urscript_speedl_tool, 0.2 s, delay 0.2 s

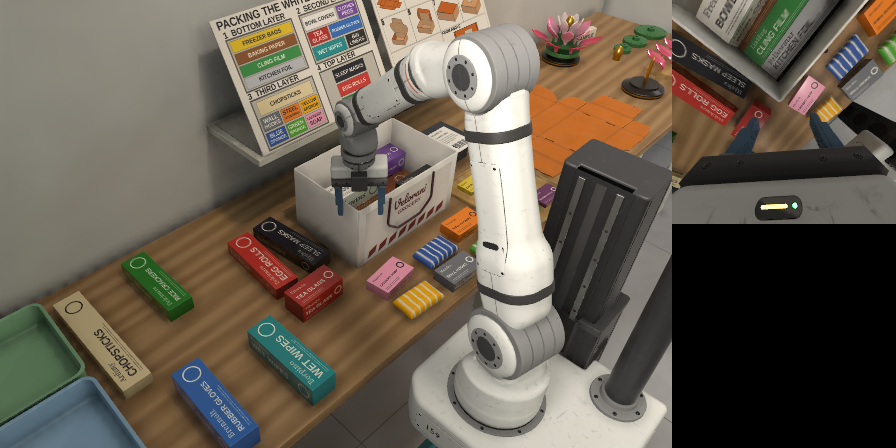R 51 782 957, 5 100 0, 100 -5 -3, 73. Base. Camera 986, 0 65 76, 100 0 0

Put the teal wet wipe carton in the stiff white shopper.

speedl(in_tool([-0.185, -0.139, 0.054, 0.06, 0.01, -0.66]), a=5)
rq_move(87)
set_base([0.000, 0.000, 0.00])
